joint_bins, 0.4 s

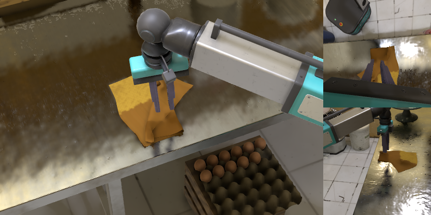R joints -89 98 189 -4 -101 56, 81 688 895, 6 -5 -100, -52 85 -8, 24. Torso joints 540. Camera -727 351 1912, 60 25 -76, 38 -93 -1

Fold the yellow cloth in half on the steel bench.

154 128 118 136 133 189 47 128
